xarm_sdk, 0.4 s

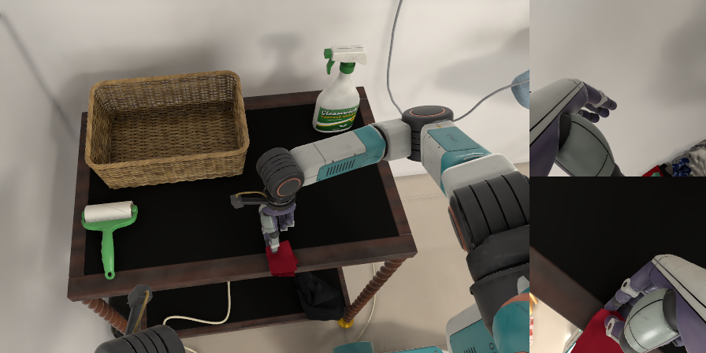R 295 -342 27, -3 70 -71, 2 -71 -71, 0, tips 15 42 120, 23 57 121, 6 56 121, -8 29 64, -17 31 56. L 594 -84 274, 0 0 -100, -100 0 0, 93, tips 15 10 122, 21 -103 119, 4 -105 123, -13 -106 119, -28 -102 98. Camera 387 -1 943, -9 -49 -87, -99 14 3
right.set_servo_cartesian([294.7, -341.8, 27.3, -135.1, 0.1, 2.0])
right.set_gripper_position(0)
right.move_thumb(15.5, 42.4, 119.6)
right.move_index(23.3, 56.9, 121.5)
right.move_middle(5.9, 56.4, 121.1)
right.move_ring(-7.6, 28.5, 63.6)
right.move_little(-17.3, 30.8, 56.3)
left.set_servo_cartesian([593.6, -84.4, 273.8, 179.9, 0.0, -90.1])
left.set_gripper_position(850)
left.move_thumb(15.0, 9.7, 122.0)
left.move_index(21.2, -103.4, 119.0)
left.move_middle(4.0, -105.0, 122.9)
left.move_ring(-12.5, -105.6, 119.4)
left.move_little(-28.4, -101.5, 98.4)

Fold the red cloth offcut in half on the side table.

right.set_servo_cartesian([294.6, -381.0, 21.8, -141.8, 0.2, 1.9])
right.move_thumb(16.0, 45.9, 118.3)
right.move_index(22.9, 54.6, 120.8)
right.move_middle(5.8, 54.3, 120.2)
right.move_ring(-7.8, 28.7, 62.3)
right.move_little(-16.3, 30.8, 57.6)
left.set_servo_cartesian([593.5, -84.4, 273.1, 179.9, 0.0, -90.1])
